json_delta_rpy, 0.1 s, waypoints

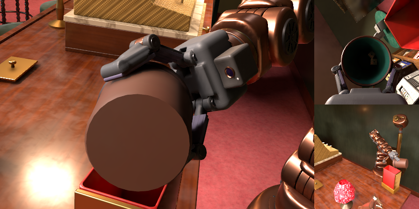R 393 407 305, 48 87 -14, -52 15 -84, 82. Camera 355 679 470, 8 -88 -47, -98 -15 11

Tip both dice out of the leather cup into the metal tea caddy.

{"arm": {"position": {"x": 1.8, "y": -6.7, "z": 12.3}, "rotation": {"roll": 7.4, "pitch": 0.7, "yaw": 0.2}, "grip": 0.68}}
